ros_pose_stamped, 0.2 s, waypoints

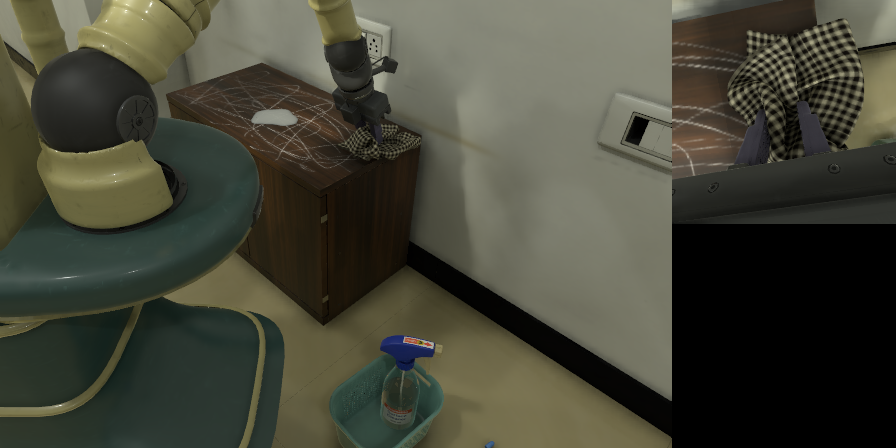R 365 507 433, 25 27 -93, 75 -66 1, 29. Camera 312 -465 973, -2 78 -63, 100 2 0
pose: {position: {x: 0.3650, y: 0.5067, z: 0.4335}, orientation: {x: -0.894, y: -0.406, z: -0.173, w: 0.073}}
gripper: {position: 0.0290}

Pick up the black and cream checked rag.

pose: {position: {x: 0.3638, y: 0.5068, z: 0.4332}, orientation: {x: -0.894, y: -0.406, z: -0.173, w: 0.073}}
gripper: {position: 0.0190}
